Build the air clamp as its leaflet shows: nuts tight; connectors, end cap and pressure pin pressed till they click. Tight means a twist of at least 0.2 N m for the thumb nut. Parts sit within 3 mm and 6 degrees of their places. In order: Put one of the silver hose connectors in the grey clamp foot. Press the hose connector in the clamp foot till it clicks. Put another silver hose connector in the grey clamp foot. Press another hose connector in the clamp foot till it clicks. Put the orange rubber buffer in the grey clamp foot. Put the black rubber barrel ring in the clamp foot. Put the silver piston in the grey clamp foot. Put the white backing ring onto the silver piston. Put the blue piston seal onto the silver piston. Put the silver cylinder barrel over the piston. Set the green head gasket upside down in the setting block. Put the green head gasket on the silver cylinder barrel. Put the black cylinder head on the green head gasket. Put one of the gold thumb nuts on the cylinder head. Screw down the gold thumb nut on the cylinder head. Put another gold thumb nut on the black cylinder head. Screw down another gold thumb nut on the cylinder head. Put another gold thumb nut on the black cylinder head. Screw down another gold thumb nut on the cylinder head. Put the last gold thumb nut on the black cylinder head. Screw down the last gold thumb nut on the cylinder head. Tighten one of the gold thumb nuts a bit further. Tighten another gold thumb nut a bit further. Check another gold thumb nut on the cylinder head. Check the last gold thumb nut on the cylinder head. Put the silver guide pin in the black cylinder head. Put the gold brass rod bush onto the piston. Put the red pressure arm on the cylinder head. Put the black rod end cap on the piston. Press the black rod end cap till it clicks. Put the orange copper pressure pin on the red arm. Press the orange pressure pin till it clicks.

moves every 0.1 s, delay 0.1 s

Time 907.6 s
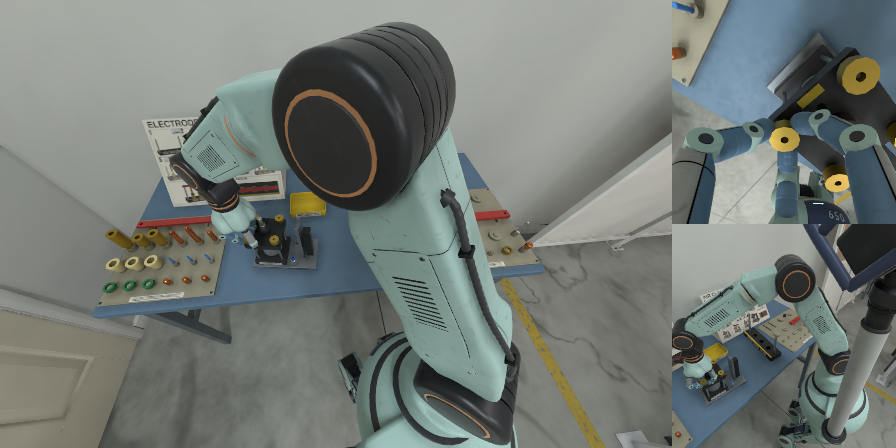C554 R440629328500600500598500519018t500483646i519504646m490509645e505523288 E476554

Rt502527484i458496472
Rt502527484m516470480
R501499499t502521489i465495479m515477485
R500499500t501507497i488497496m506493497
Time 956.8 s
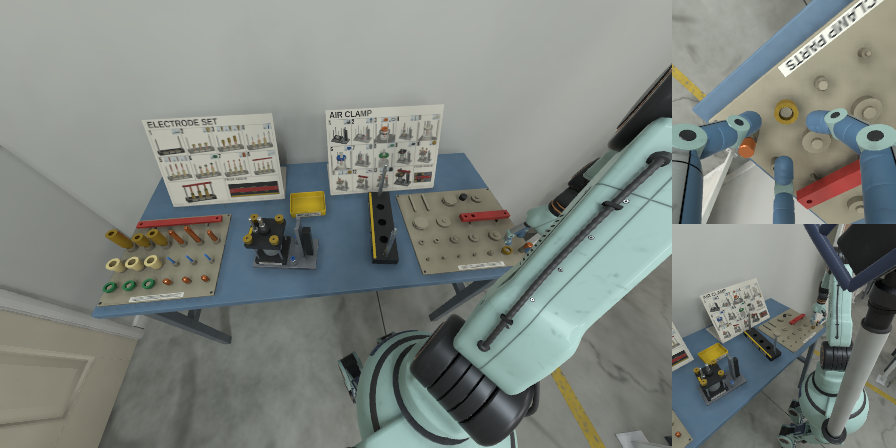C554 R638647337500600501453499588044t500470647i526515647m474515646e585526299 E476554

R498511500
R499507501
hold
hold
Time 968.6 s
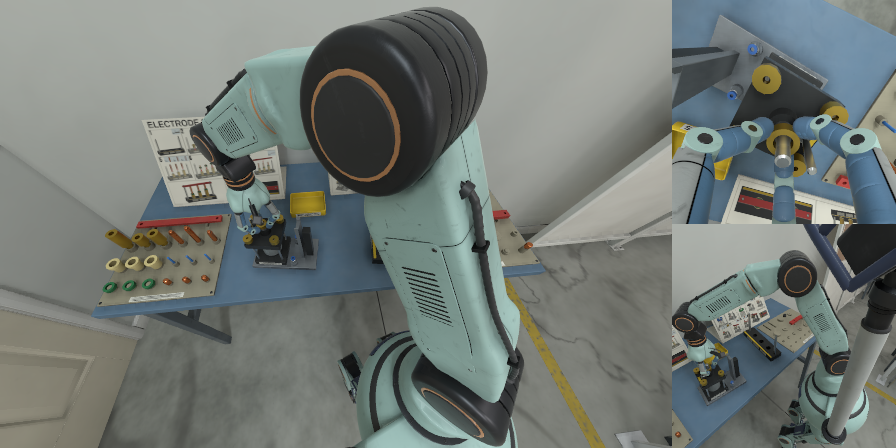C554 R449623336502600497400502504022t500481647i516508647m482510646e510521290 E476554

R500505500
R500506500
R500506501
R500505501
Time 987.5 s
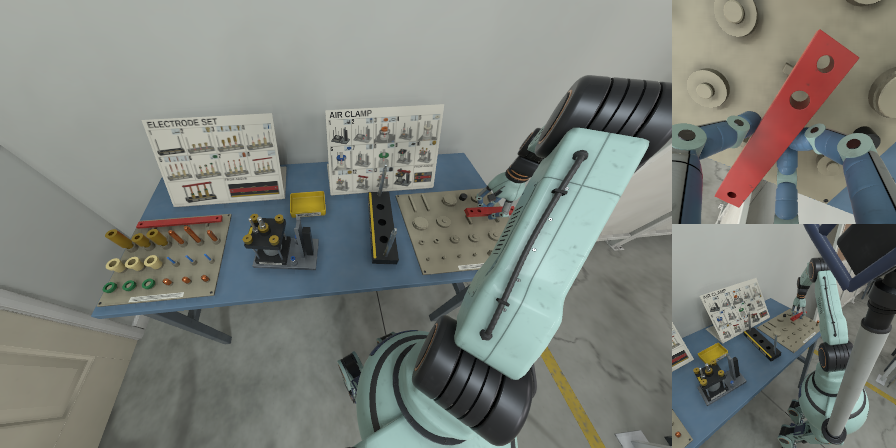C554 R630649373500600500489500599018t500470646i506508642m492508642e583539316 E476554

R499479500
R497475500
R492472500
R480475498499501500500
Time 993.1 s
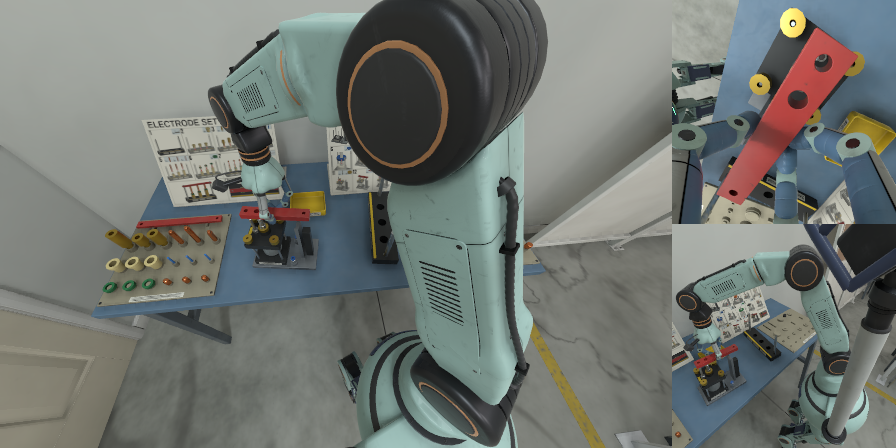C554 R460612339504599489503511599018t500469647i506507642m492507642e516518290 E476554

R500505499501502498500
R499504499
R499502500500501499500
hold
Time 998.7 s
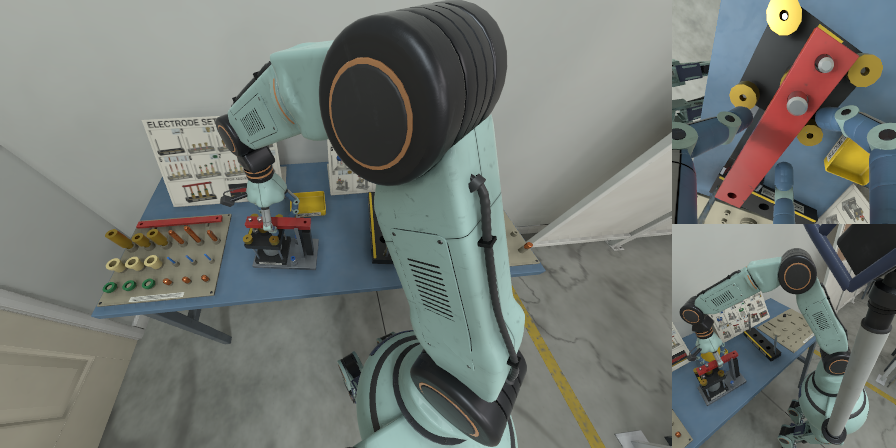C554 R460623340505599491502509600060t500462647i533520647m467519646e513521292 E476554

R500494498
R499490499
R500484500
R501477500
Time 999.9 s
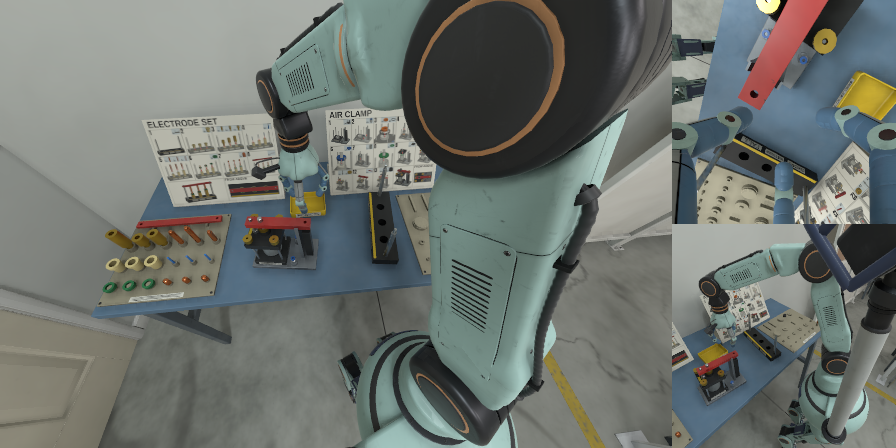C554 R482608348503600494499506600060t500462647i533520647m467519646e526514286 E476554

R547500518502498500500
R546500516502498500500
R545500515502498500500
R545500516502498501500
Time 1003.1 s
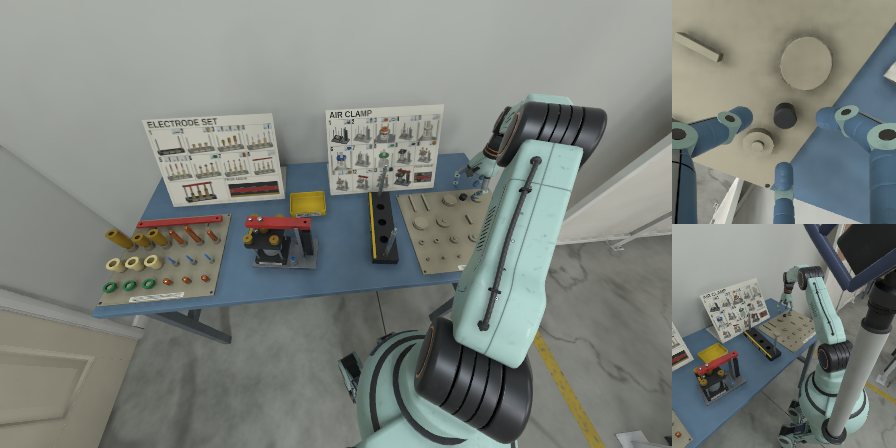C554 R622650397500600499491501600060t500462647i533520647m467519646e581553328 E476554

R500508500
hold
R500501500
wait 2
R500502500t500506500i491494500m509495500
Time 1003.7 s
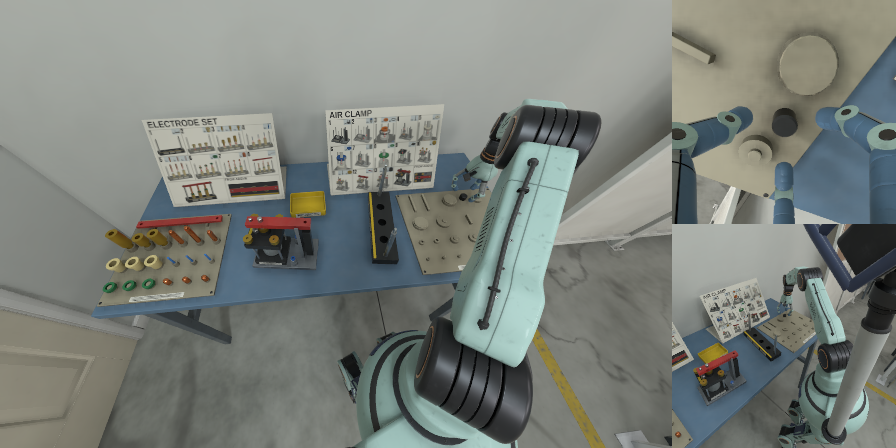C554 R622653397500600500491500600060t500462647i533520647m467519646e582555329 E476554

R500504500
R500506500t500506500i496497500m504498500
R499508501t500506500i497498500m503498500
R499509501t500505498i495497498m505497498
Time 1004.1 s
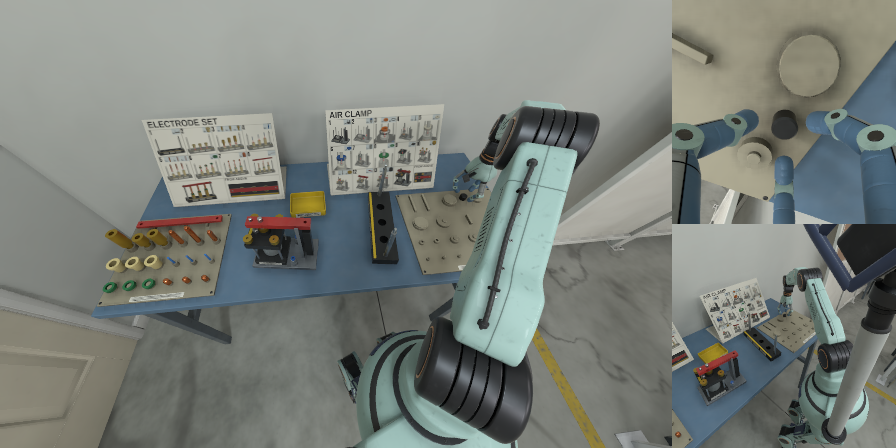C554 R622655397500600500491500600045t500468647i526515647m474515646e582556329 E476554

R500508501t500503500i498499500m502499500
R501506500
R501505500
R500504499
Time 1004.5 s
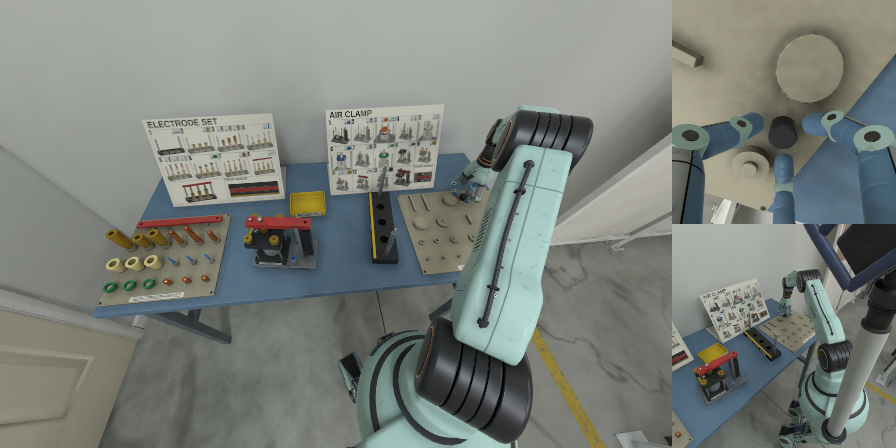C554 R622658397500600500491500600039t500472647i524514646m476514646e582558330 E476554

R500503499
hold
hold
hold
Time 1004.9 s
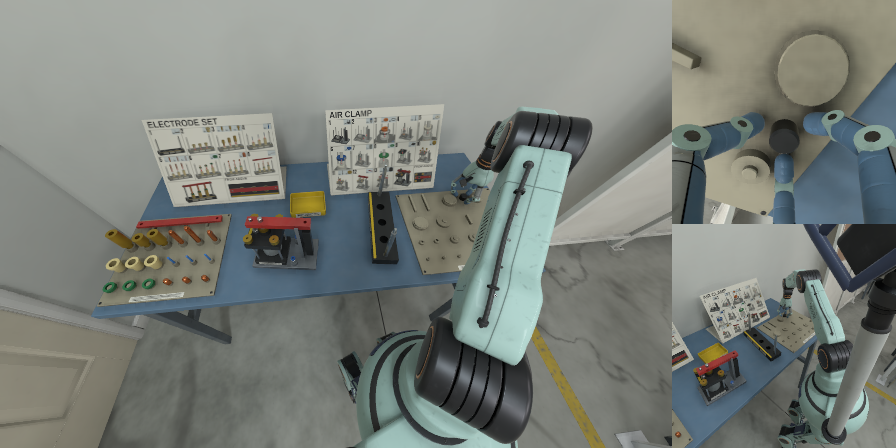C554 R622659397500600500491500600039t500472647i524514647m476514646e582558330 E476554

Rt500506500i496497500m504498500
hold
Rt500506500i496497500m504498500
Rt500506500i495498500m504497500
Rt500506500i495498500m504497500
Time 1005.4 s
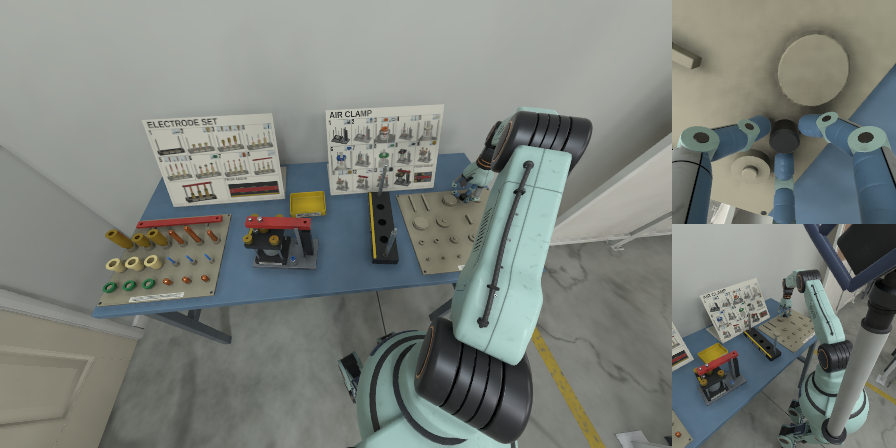C554 R622659397500600500491500600027t500480647i519511647m480512646e582558330 E476554

Rt500506500i495498500m504497500
Rt500502500i499499500m501500500
Rt500505497i494496497m506497497
Rt500509495i489493494m511494494
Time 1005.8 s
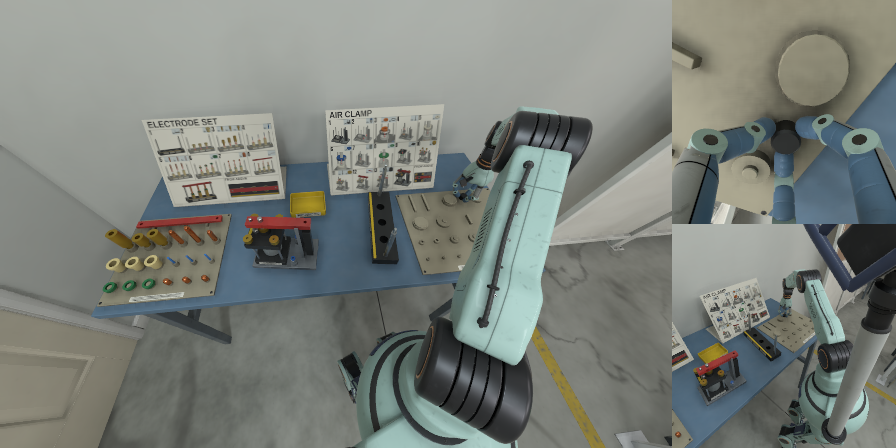C554 R622659397500600500491500600022t500483647i517510647m482511647e582558330 E476554

Rt500511494i486491492m514492492
Rm513492493
hold
hold
Ri487492493
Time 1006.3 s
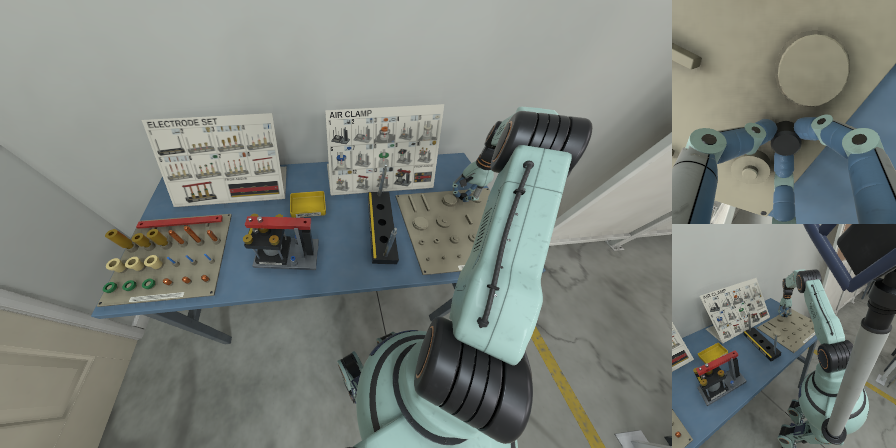C554 R622659397500600500491500600020t500484646i516509646m483510646e582558330 E476554

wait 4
R500493500
R500485500
R498478500
R493473499500498500500
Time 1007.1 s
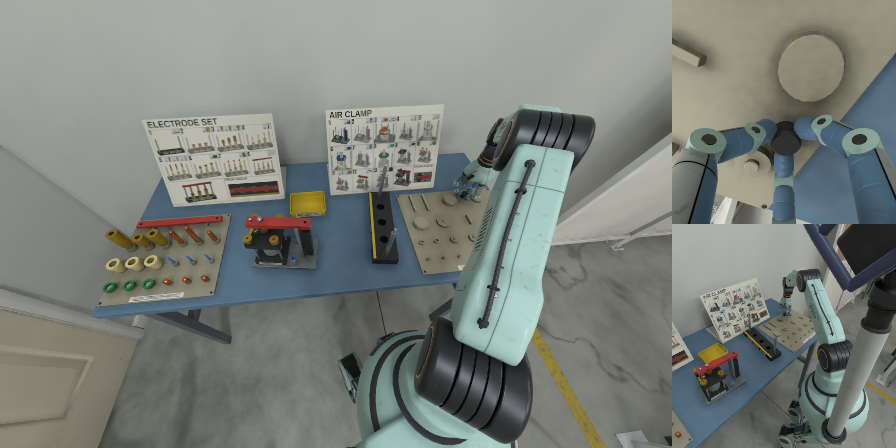C554 R622655397500600500491500600020t500484646i516509646m483510646e582555329 E476554

R483469494500494500500
R474467491500491500500
R469466489500489501500
R467465489499488501500
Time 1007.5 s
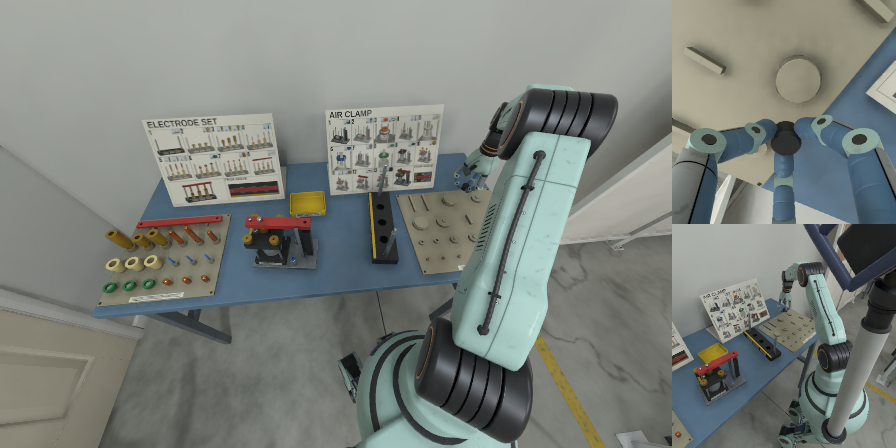C554 R615643395500600500484500599020t500484646i516509646m483510646e576546325 E476554

R466465487499489500500
R465466485500489500500
R464468485500488501500
R464471486499488501500
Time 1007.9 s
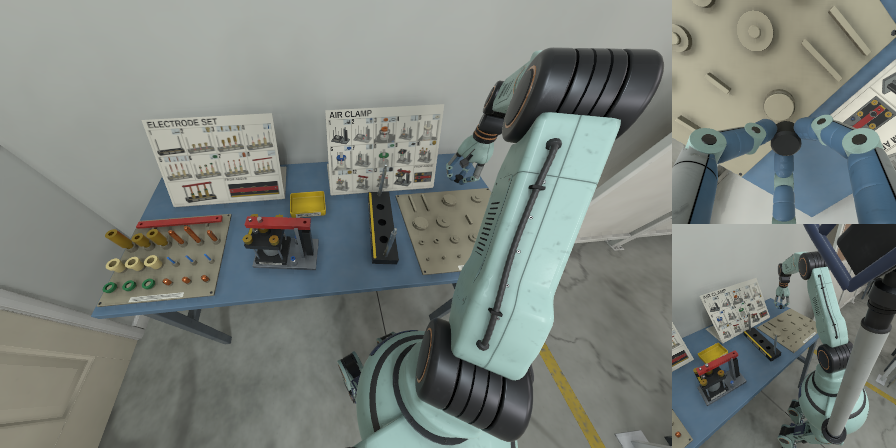C554 R600628389500600501467499594020t500484646i516509646m483510646e566532316 E476554

R461477485499489500500
R458482485499490500500
R456485484499490501500
R455487485499489501500
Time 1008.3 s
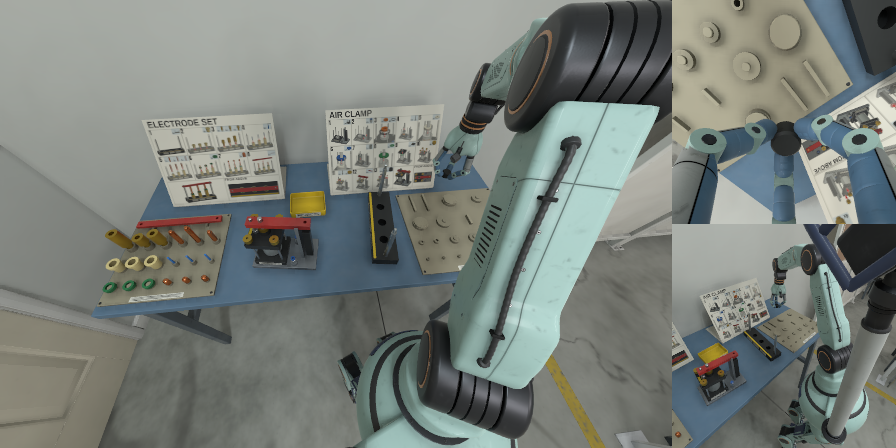C554 R583618382500600500451500587020t500484646i516509646m483510646e556522306 E476554

R454486485499489501500
R452484484500490501500
R454486486500490500500
R456488487499490500500
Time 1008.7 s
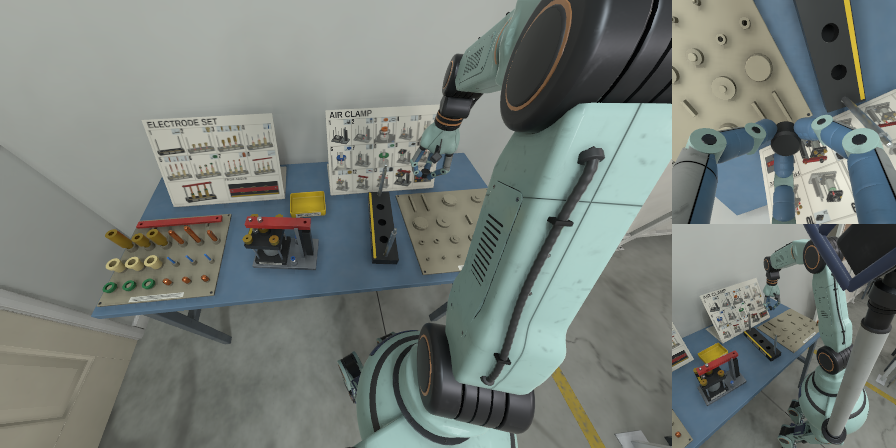C554 R560610374500600501436500577020t500484646i516509646m483510646e546514294 E476554

R456490487499490501500t500509496i486492493m513494494
R454490487500489501500
R452489486500489501500
R452488485499490501500
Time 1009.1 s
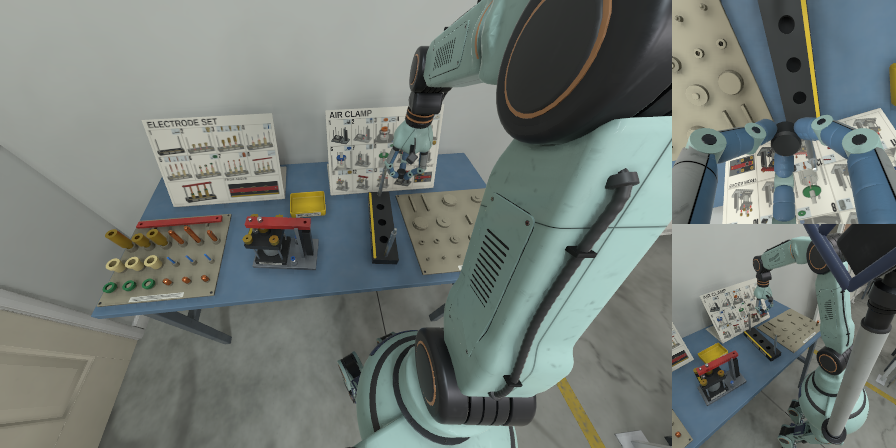C554 R543606369500600500426500567019t500484646i516509646m483510646e542512288 E476554

R454489485499490501500
R455492485500489501500
R453495484500489501500
R453497483500490501500
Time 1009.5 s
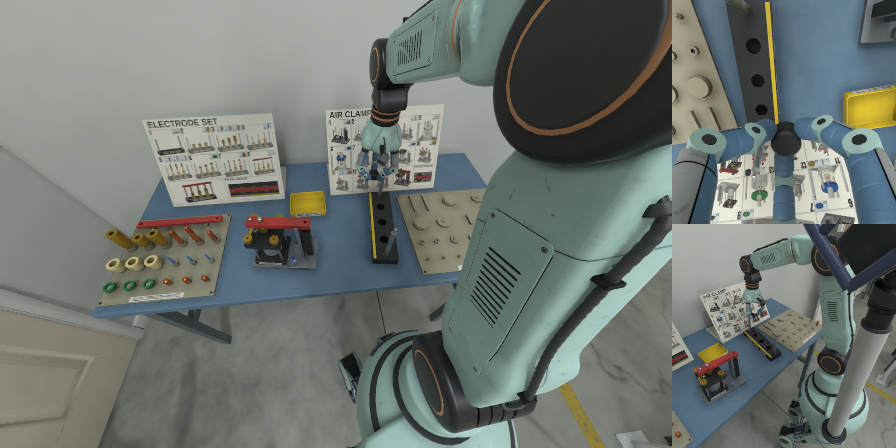C554 R522602362500600500416500554019t500484646i516509646m483510646e539510282 E476554

R453500482500490501500
R453501482499490500500
R452500484499490500500
R451500485500490501500
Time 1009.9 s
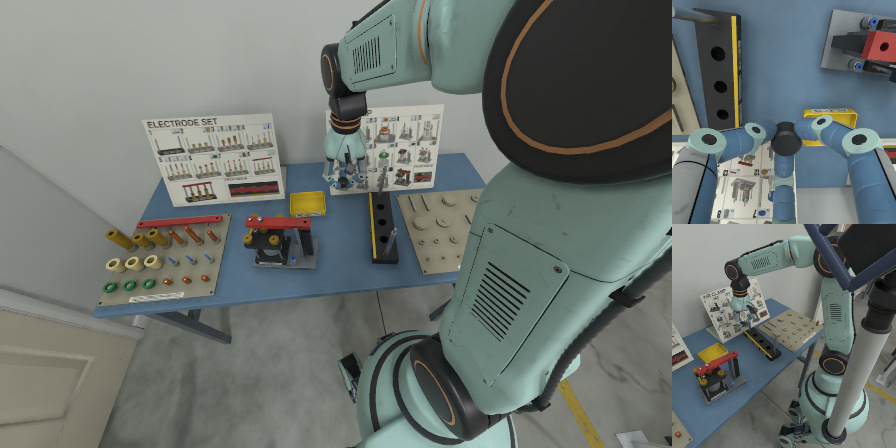C554 R502601354501600500409500541019t500484646i516509646m483510646e535510280 E476554

R453500485500490501500
R454501485500490501500
R453503484499490501500
R453503483499490501500
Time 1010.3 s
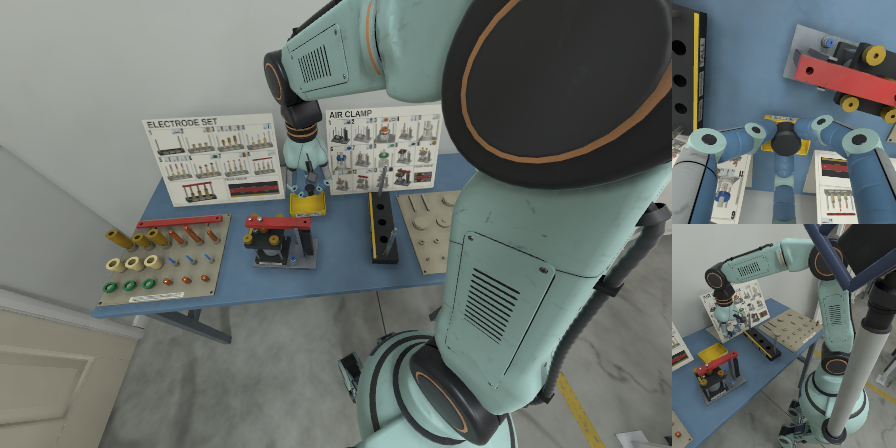C554 R478602347501600500403501525019t500484646i516509646m483510646e528512282 E476554

R453503483500490501500
R456503485500491501500
R464507487500492501500
R473511489500493501500
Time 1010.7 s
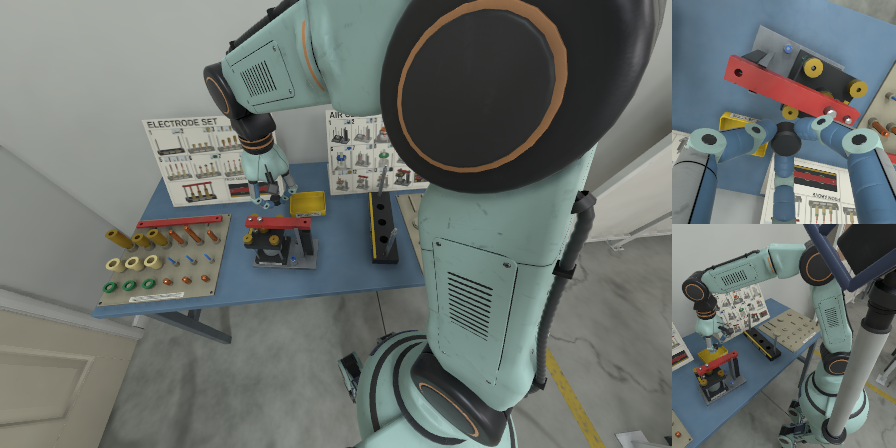C554 R461603340501600500401501512019t500484646i516509646m483510646e521514284 E476554

R481512493500495501500
R487510496500497501500
R494507499
R499502500
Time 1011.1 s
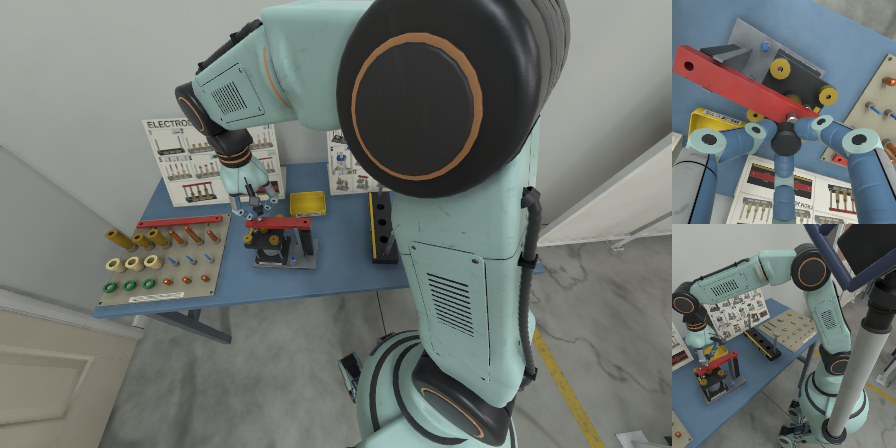C554 R451607337500600500400500504019t500484646i516509646m483510646e516517285 E476554

hold
hold
R499502500
R498505500499500500500
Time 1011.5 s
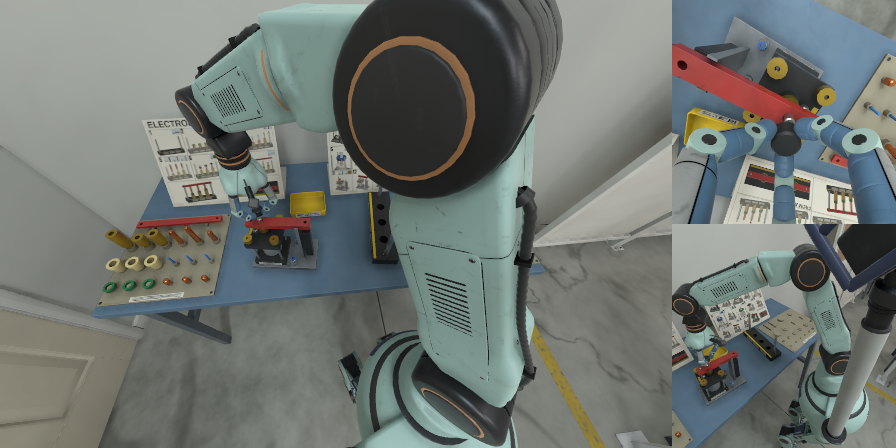C554 R451608337500600500400500504019t500484646i516509646m483510646e515517286 E476554

R498507501
R498508501
R498507501499500500500
R498506501
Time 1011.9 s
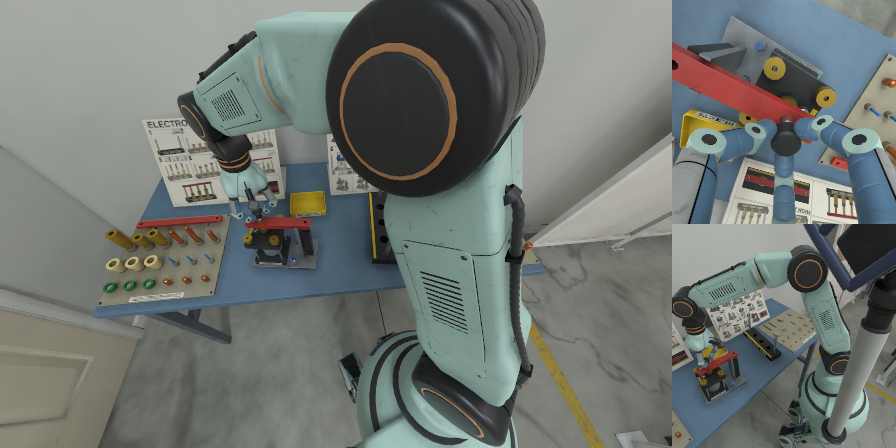C554 R450611337500600499400500504019t500484646i516509646m483510646e514518287 E476554

hold
hold
hold
R500501499
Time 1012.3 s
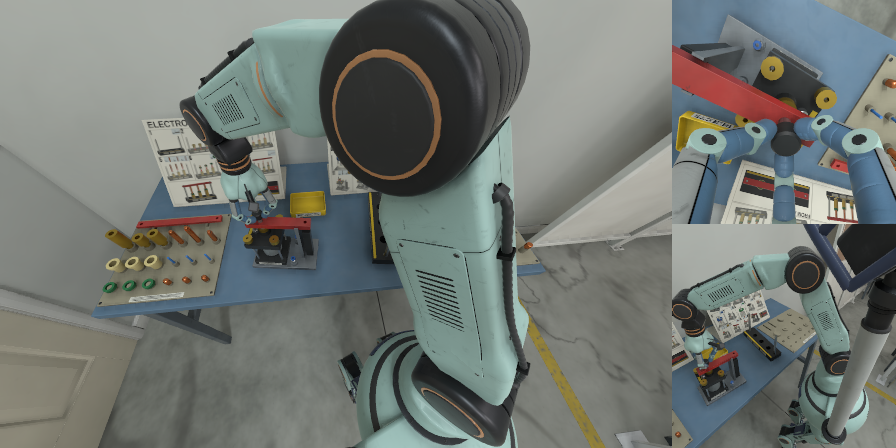C554 R449612337500600498400500504019t500484646i516509646m483510646e513518288 E476554

hold
R500501499
R500502499
R500502500
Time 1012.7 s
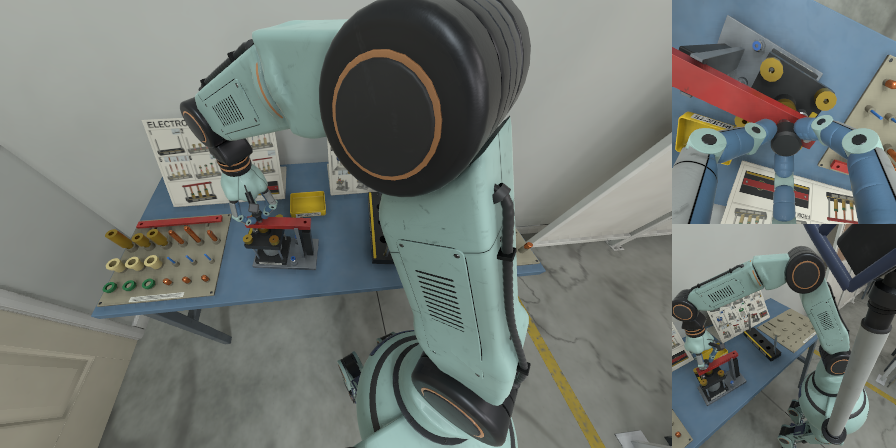C554 R449613337500600498400500504019t500484646i516509646m483510646e513518287 E476554

R500503501
R500503500
R500502500
R500501500
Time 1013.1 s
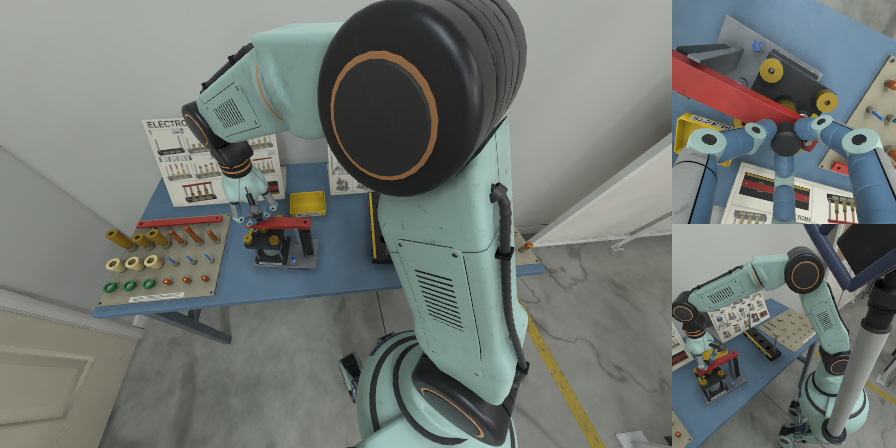C554 R449614337500600498400500504019t500484646i516509646m483510646e513519288 E476554

hold
hold
R500501500
R500502500
R500502500
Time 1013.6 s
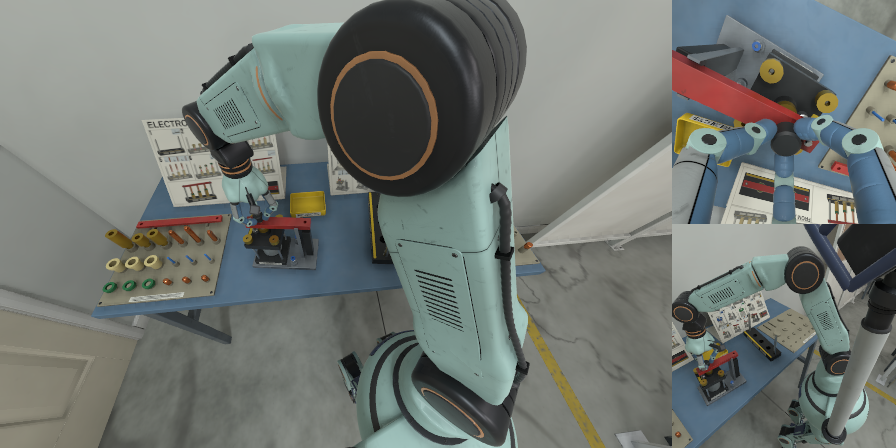C554 R450614337500600498400500504019t500484646i516509646m483510646e513519288 E476554

R500502499
hold
R500501500
R500501500
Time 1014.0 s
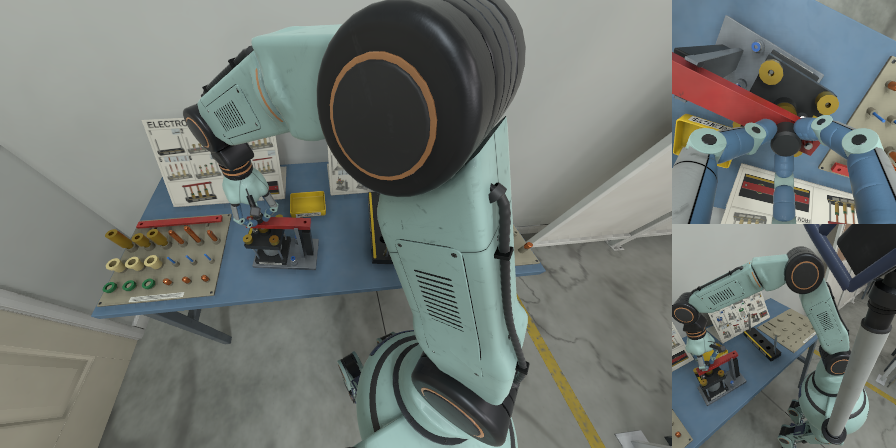C554 R450615336500600498400500504019t500484646i516509646m483510646e513519288 E476554

hold
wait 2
Rt500507497i489495494m510495495
R499501500t500502499i496498498m503498499
Rt500499500i501500500m499501500
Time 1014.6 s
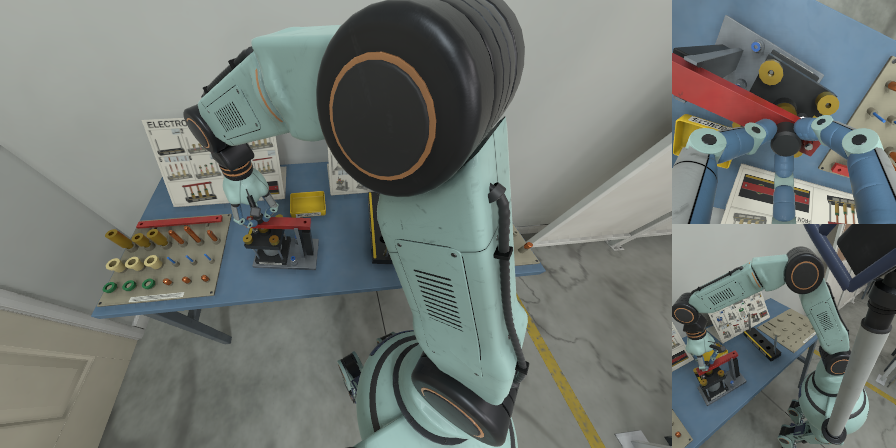C554 R450615336500600498400500504020t500484646i516510646m483510646e513519288 E476554

Rt500497500i503501500m498502500
Rt500495500i504502500m496503500
Rt500488500i509505500m491506500
Rt500490500i507504500m494504500
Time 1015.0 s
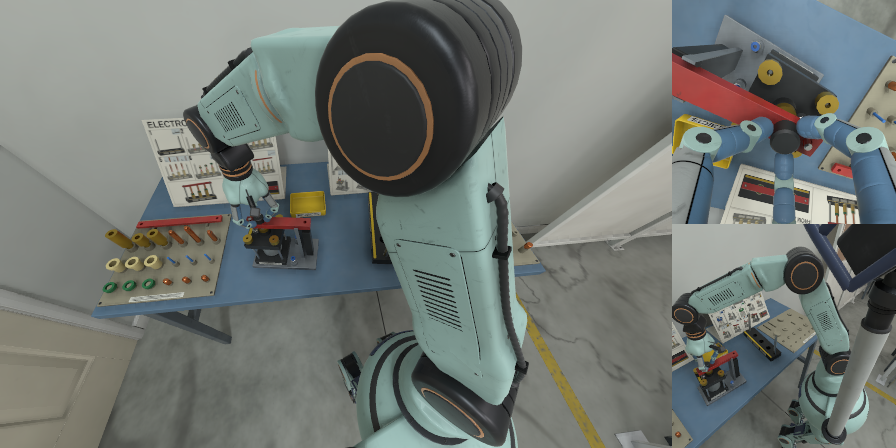C554 R449615336500600498400500504028t500479646i519511646m479512646e513519288 E476554

Rt500494500m497501500
hold
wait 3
R500497500
R500494500
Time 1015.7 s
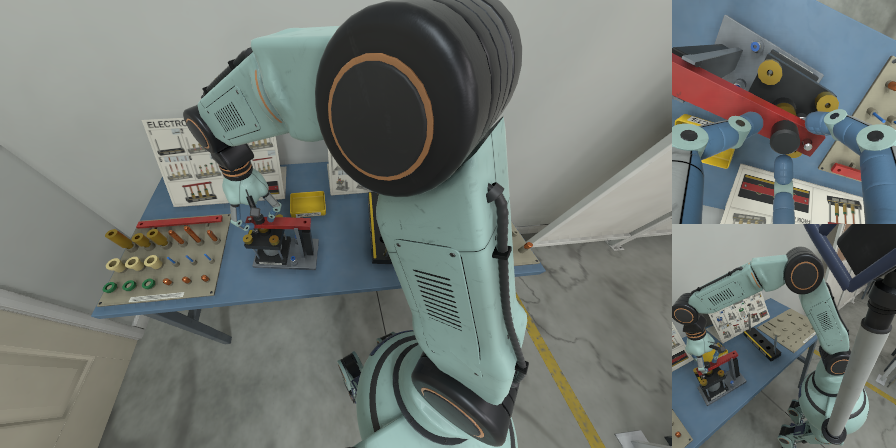C554 R449615336500600498400500504042t500471646i525515646m475514646e513519288 E476554

R499492500
R500491500
R500490500
R500491500
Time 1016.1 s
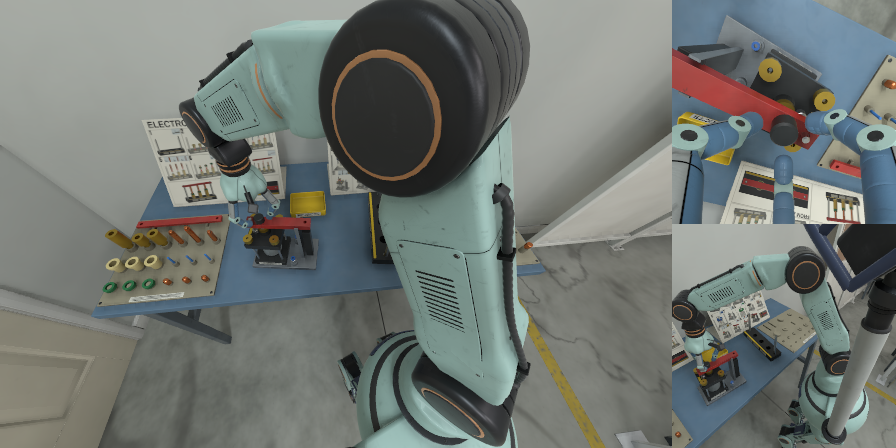C554 R449612336500600498400500504042t500471646i525515646m475514646e513518287 E476554

hold
hold
R500500500
hold
Rt500505500i496498500m503498500
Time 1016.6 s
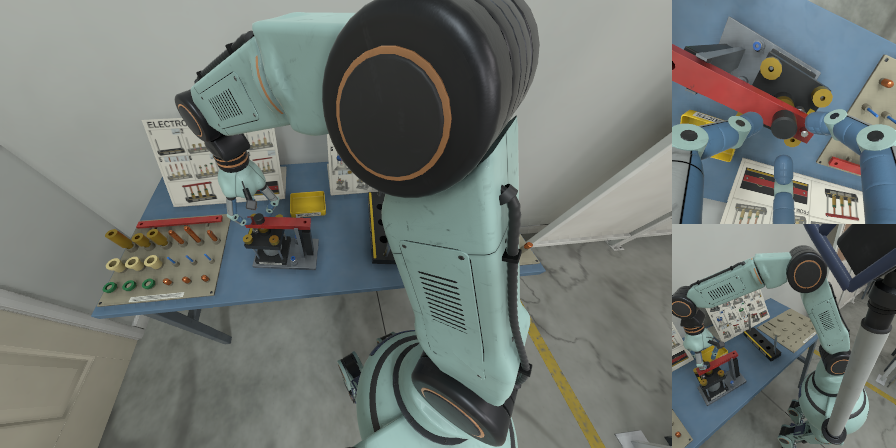C554 R449610336500600498400500504042t500471646i525515646m475514646e514518287 E476554

hold
R500500501t500505500m503499500
Rt500505500i496498500m503499500
Rt500505500i497498500m503499500
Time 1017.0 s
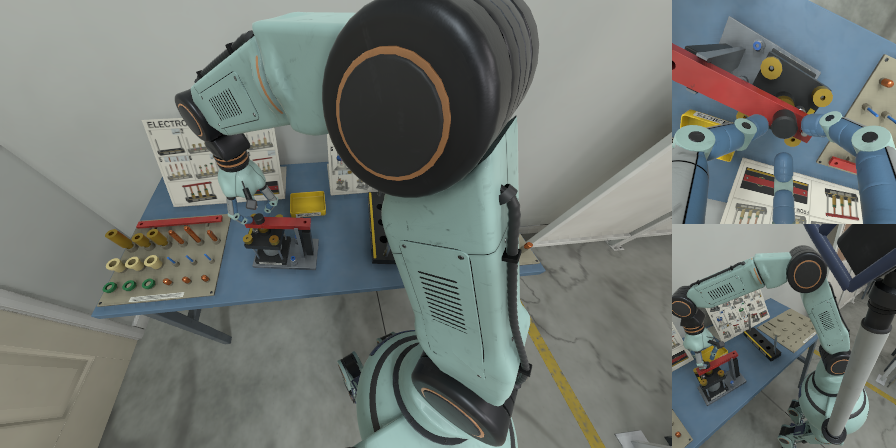C554 R449610337500600498400500504033t500477646i522513646m478513646e514518287 E476554

Rt500505500i496498500m503498500
Rt500505500i496498500m503498500
Rt500505500i496498500m503498500
Rt500505500i496498500m503498500
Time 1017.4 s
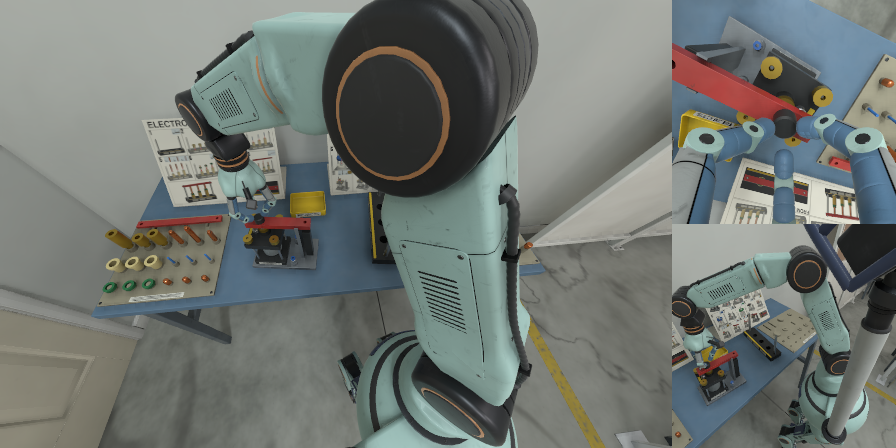C554 R449610337500600498400500504021t500484646i517510646m482510646e514518287 E476554

Rt500505500i496497500m499501500
Rt500505500i496497500
Rt500505500i496497500
R499502500t500505500i496498500
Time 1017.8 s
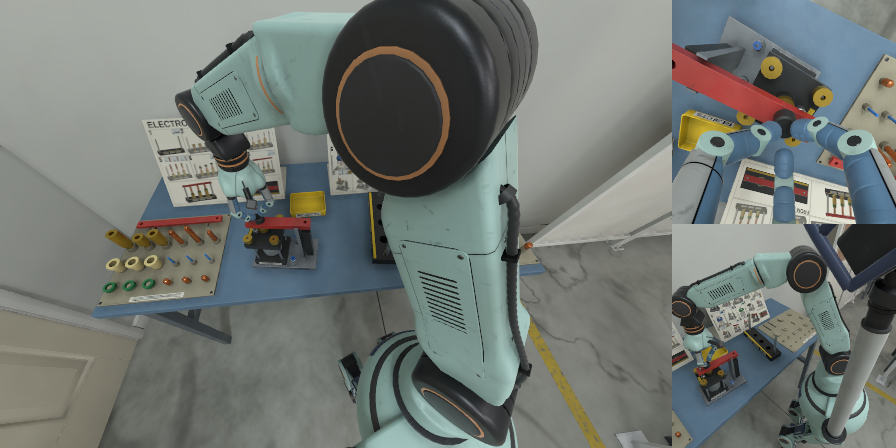C554 R449610337500600498400500504015t500490647i513507646m481511646e514518287 E476554

R500504501t500505500i496498500
R501505501t500504500i496498500m499500501
R501504500i496497500
R500503500i495497500
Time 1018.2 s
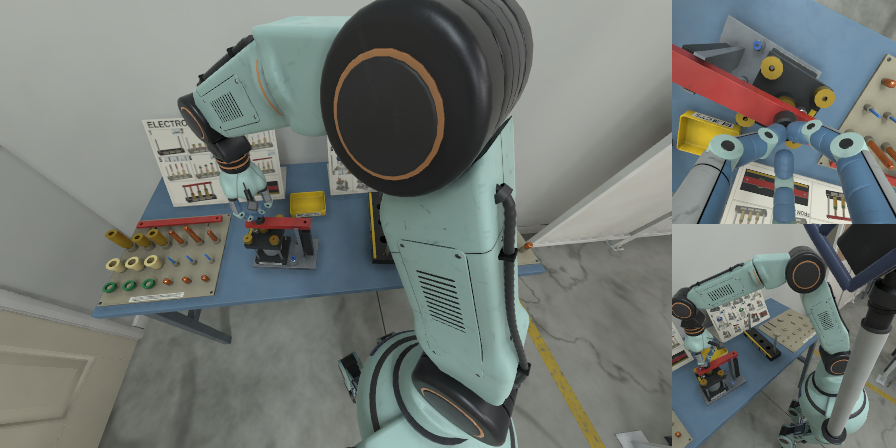C554 R449611337500600498400500504010t500495647i509505647m480511647e513518287 E476554

R500503500i498498499m502499499
R500505500t500508496i490494494m510494496
R500506500t500514492i483490488m517490491
Rt500517490i480487485m519489489
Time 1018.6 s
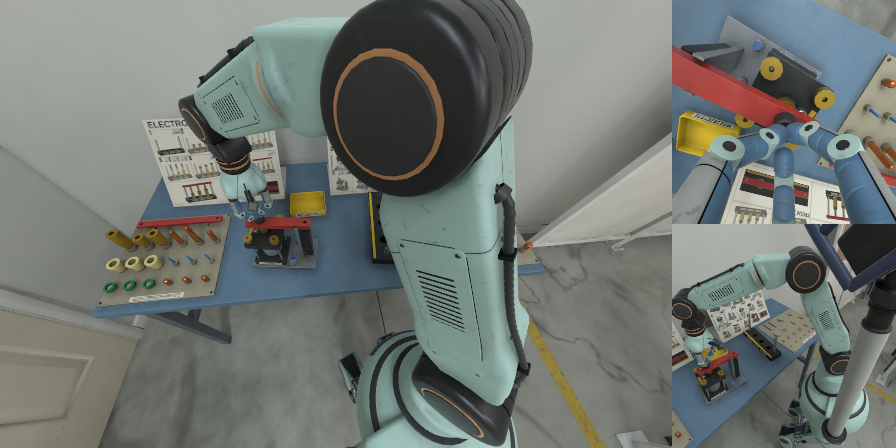C554 R449612337499600498400499504003t500496646i507505647m486508645e513518287 E476554

Rm513493493
Rt500499501i498496501m496503505
hold
Rm497501504
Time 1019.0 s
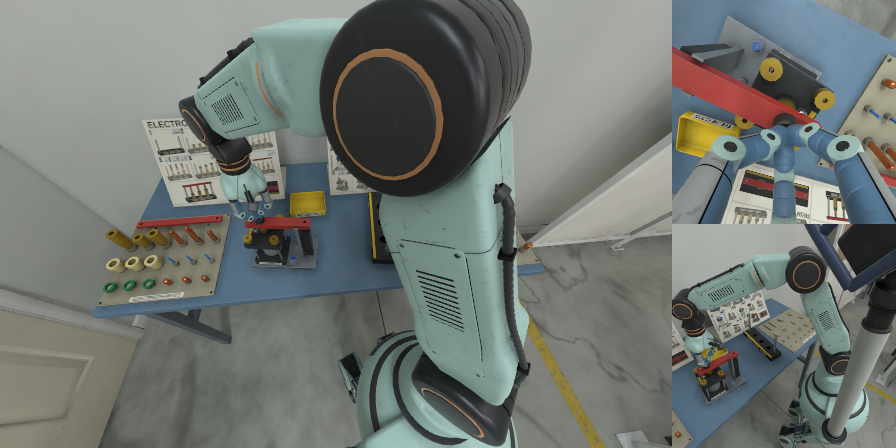C554 R449612337499600498400499504000t500496647i506505647m490506644e513518288 E476554

R500506500m501499501
R500508500m503498500
R500509500m504498500
R500510500m504498500
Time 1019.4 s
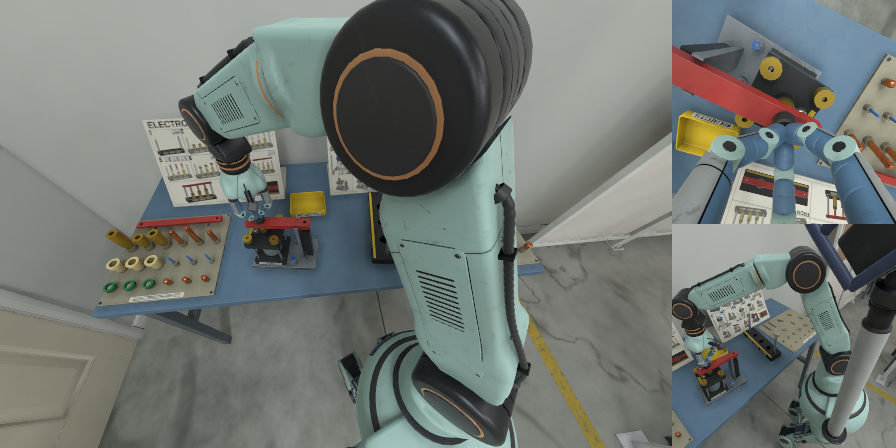C554 R449612337499600499400499504000t500495647i506504648m490506646e513518288 E476554

R500511500m504498500
R500512500m505497500
Rt500503498i496497498m503498498
Rt500510495i488493493m511494493
Rt500516491i481489487m518490488
Rt500518490i478486484m521488486
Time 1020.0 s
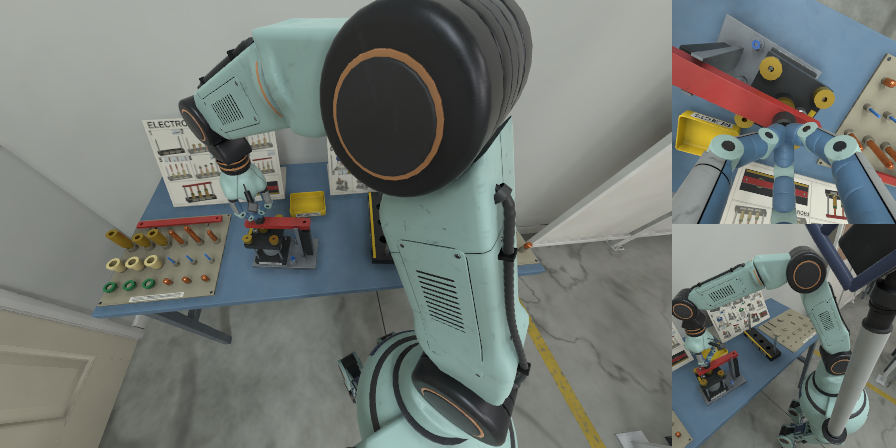C554 R449612337499600499400499504000t500495647i505504647m493504646e513518288 E476554

Rt500517490m520488486
R500510501
R500508501
R500505501
R501503501
R501501501
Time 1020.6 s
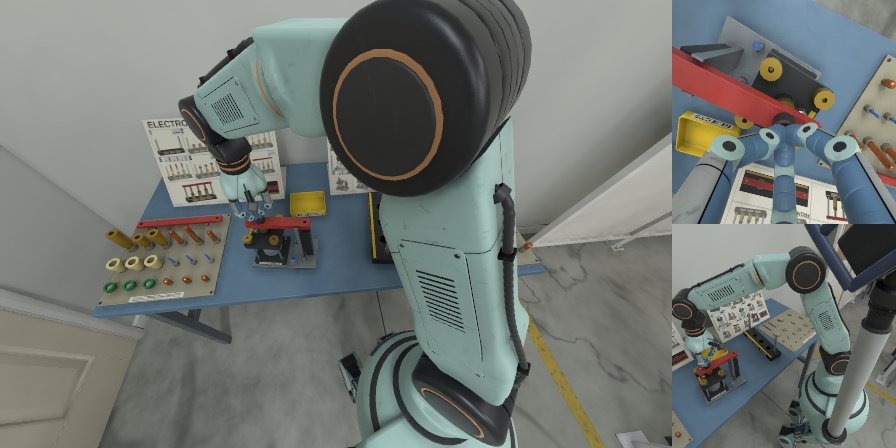C554 R449612337500600498400500504000t500495647i505504647m494504646e513518288 E476554

R501499500
R500498500
hold
hold
hold
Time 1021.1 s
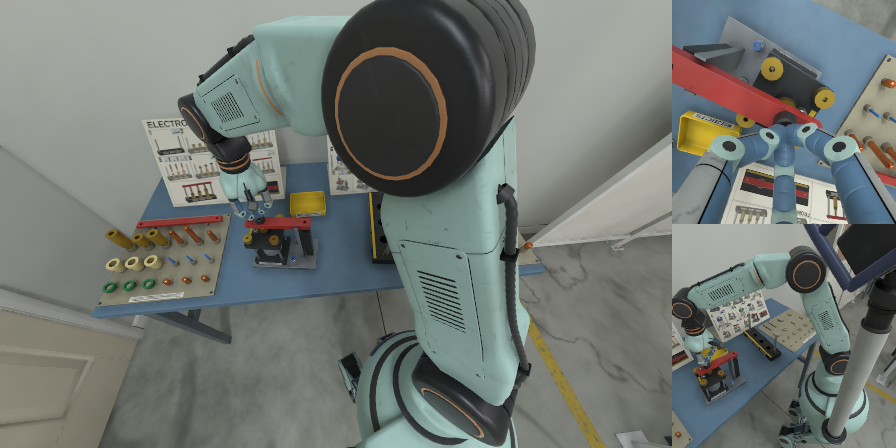C554 R449611337500600498400500504000t500495647i505504647m494504646e514518287 E476554

Rt500511492i484489487m514491489
Rt500495498i500499496m499500497
R500500500t500480500i516508499m485508500
Rt500483500i519511500m482511501
Rt500483501i517510502
